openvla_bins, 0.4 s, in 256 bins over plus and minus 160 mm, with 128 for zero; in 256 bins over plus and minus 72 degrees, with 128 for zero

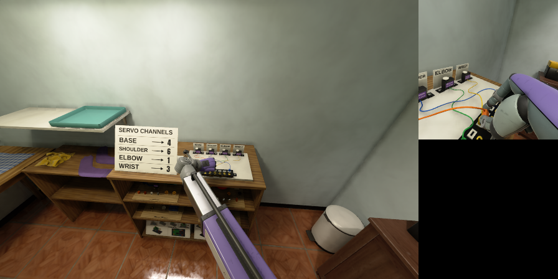R 10 156 875, 16 39 91, 95 -30 -4, 0, tips 13 39 122, 18 60 122, 7 33 71, -8 29 64, -17 31 57. Base. Camera 705, 0 -84 -55

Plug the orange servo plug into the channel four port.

161 135 142 152 134 163 0 128 128 128 128 128 128 128 128 128 128 128 128 128 128 128 128 128 128
